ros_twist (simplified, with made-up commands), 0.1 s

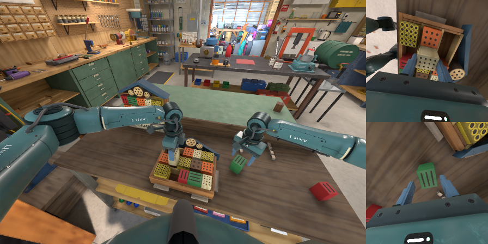R 457 -265 92, 0 0 -100, 71 70 0, 64. L 459 40 124, -5 1 -100, 97 -26 -5, 47. Base. Head 0 40. Camera 114 0 588, 77 0 -64, 0 -100 0

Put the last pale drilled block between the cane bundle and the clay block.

right_twist: {linear: {x: 0.000, y: 0.000, z: 0.000}, angular: {x: 0.00, y: 0.00, z: 0.00}}
right_gripper: {position: 0.064}
left_twist: {linear: {x: 0.004, y: -0.010, z: -0.020}, angular: {x: 0.05, y: 0.03, z: -0.01}}
left_gripper: {position: 0.038}
cmd_vel: {linear: {x: 0.000, y: 0.000}, angular: {z: 0.00}}
head: {pan: 0.00, tilt: 0.00}
